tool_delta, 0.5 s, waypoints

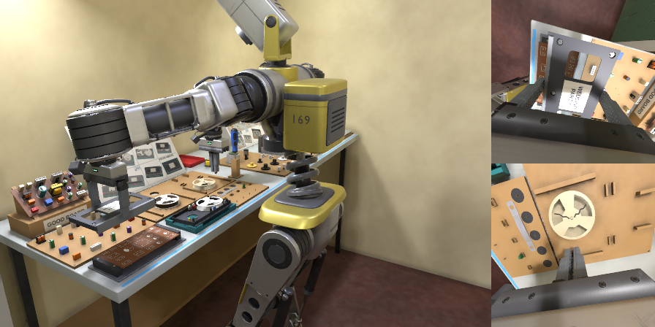R -128 438 1352, 0 100 0, -84 1 54, 4. L -347 373 847, 0 100 0, -84 0 54, 101. Base. Camera 1304, -1 30 95, 100 2 0

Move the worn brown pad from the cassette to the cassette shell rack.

R487510535499500500496 L500500500500500500494 B500500500
